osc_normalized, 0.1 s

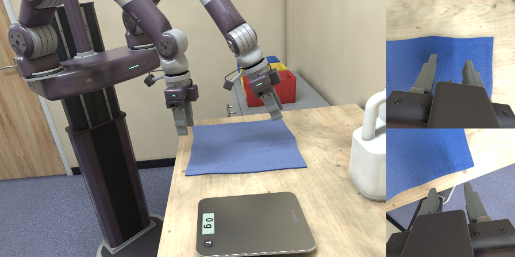R 468 11 1024, 0 1 -100, 53 -85 -1, 45. L 613 229 1019, 29 23 -93, 53 -85 -4, 46. Camera 1069 -445 1359, -71 57 -42, 67 73 -14

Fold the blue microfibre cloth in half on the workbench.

[0.058, -0.025, -0.042, 0.006, 0.002, 0.066, 0.04, 0.113, -0.089, -0.038, 0.016, -0.047, 0.066, 0.03]
